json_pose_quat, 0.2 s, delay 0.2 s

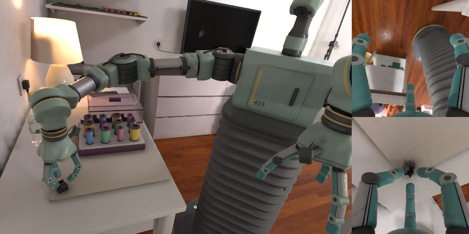R 552 -498 63, 0 1 -100, 24 97 1, 29, tips 0 -23 146, 19 11 146, -20 11 147. L 443 93 268, 0 0 -100, 0 -100 0, 142, tips 0 82 147, 71 -41 147, -71 -41 147. Base. Camera 859 -37 553, -83 -34 -45, -44 89 14
{"right": {"position": [0.552, -0.498, 0.063], "rotation": [0.002, -0.120, -0.993, -0.003], "gripper": 0.029, "thumb": [0.000, -0.023, 0.146], "index": [0.019, 0.011, 0.146], "middle": [-0.020, 0.011, 0.147]}, "left": {"position": [0.443, 0.093, 0.268], "rotation": [0.001, -1.000, 0.000, 0.001], "gripper": 0.142, "thumb": [0.000, 0.082, 0.147], "index": [0.071, -0.041, 0.147], "middle": [-0.071, -0.041, 0.147]}, "base": [0.000, 0.000, 0.000]}

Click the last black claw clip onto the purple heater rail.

{"right": {"position": [0.554, -0.498, 0.048], "rotation": [-0.001, -0.123, -0.992, -0.001], "gripper": 0.031, "index": [0.020, 0.012, 0.146], "middle": [-0.021, 0.012, 0.147]}}
